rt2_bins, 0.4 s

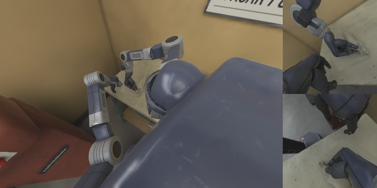R 344 -400 897, -78 -3 -62, 51 54 -67, 0, tips 15 41 125, 17 52 126, 6 45 63, -10 43 56, -22 41 51. L 440 -304 938, 0 0 -100, -38 92 0, 25, tips 15 -19 124, 15 -75 125, 6 -43 74, -10 -40 66, -21 -39 60. Camera 73 -63 1463, 31 -47 -83, -84 -55 0

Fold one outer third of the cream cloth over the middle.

0 133 130 121 127 131 130 255 128 128 128 128 128 128 128 128 128 128 128 128 128 128 128 128 128 128 128 128 128 188 128 128 128 128 128 128 128 128 128 128 128 128 128 128 128
